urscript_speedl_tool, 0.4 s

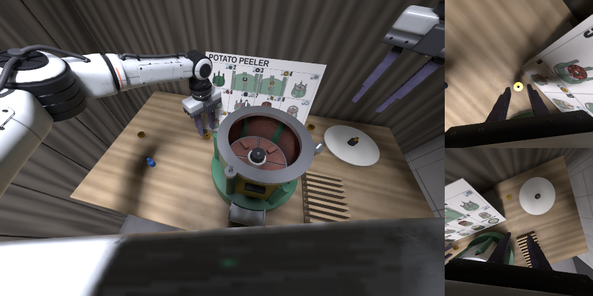R 370 243 306, 0 100 0, 72 0 -69, 44. L -66 466 408, 0 100 0, 75 0 66, 44. Base. Head -3 56. Camera 520, 0 83 56, 100 0 0

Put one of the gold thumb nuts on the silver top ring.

speedl(in_tool([0.000, 0.000, 0.000, 0.00, 0.00, 0.00]), a=5) # right
rq_move(167) # right
speedl(in_tool([0.001, -0.001, 0.031, 0.00, 0.00, 0.00]), a=5) # left
rq_move(167) # left
set_base([0.000, 0.000, 0.000])
set_head([0.00, 0.00])
